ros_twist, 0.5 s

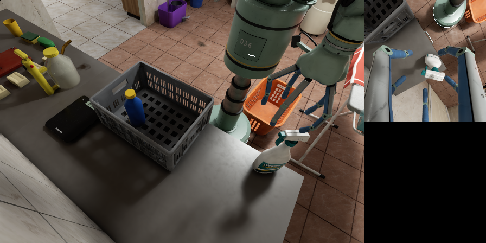R 519 247 322, 6 -1 -100, -4 100 -1, 113, tips 0 -63 191, 60 -19 191, 37 51 191, -37 51 191, -60 -19 191. Camera 958 184 735, -48 -31 -82, -57 82 3

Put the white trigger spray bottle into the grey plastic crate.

twist: {linear: {x: -0.026, y: 0.135, z: -0.025}, angular: {x: -0.02, y: 0.09, z: 0.06}}
gripper: {position: 0.113}
thumb: {thumb_x: 0.000, thumb_y: 0.000, thumb_z: 0.000}
index: {index_x: 0.000, index_y: 0.000, index_z: 0.000}
middle: {middle_x: 0.000, middle_y: 0.000, middle_z: 0.000}
ring: {ring_x: 0.000, ring_y: 0.000, ring_z: 0.000}
little: {little_x: 0.000, little_y: 0.000, little_z: 0.000}
